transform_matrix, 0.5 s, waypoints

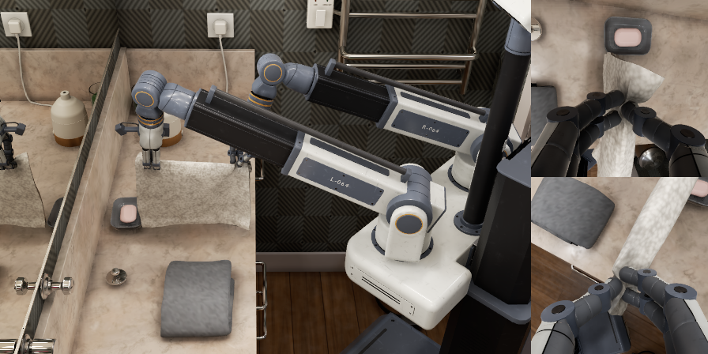R 452 328 244, 3 41 -91, 96 -25 -8, 0, tips 0 -6 145, 12 8 147, -12 9 146. L 597 487 245, 19 -8 -98, 70 -68 19, 0, tips 0 10 145, 12 -3 147, -12 -5 147. Camera -540 1280 1308, 53 -56 -63, -72 -70 1
right matrix: 0.265 0.964 0.034 0.452 0.875 -0.255 0.412 0.328 0.406 -0.080 -0.910 0.244; gripper: 0.000; thumb: 0.000 -0.006 0.145; index: 0.012 0.008 0.147; middle: -0.012 0.009 0.146
left matrix: 0.685 0.704 0.187 0.597 0.725 -0.684 -0.079 0.487 0.073 0.189 -0.979 0.245; gripper: 0.000; thumb: 0.000 0.010 0.145; index: 0.012 -0.003 0.147; middle: -0.012 -0.005 0.147

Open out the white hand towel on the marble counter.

right matrix: 0.289 0.957 0.038 0.442 0.851 -0.275 0.448 0.338 0.439 -0.097 -0.893 0.273; thumb: 0.000 0.025 0.124; index: 0.012 -0.020 0.132; middle: -0.012 -0.017 0.133
left matrix: 0.693 0.687 0.217 0.588 0.716 -0.692 -0.093 0.496 0.086 0.220 -0.972 0.274; thumb: 0.000 -0.019 0.126; index: 0.012 0.021 0.132; middle: -0.012 0.020 0.132
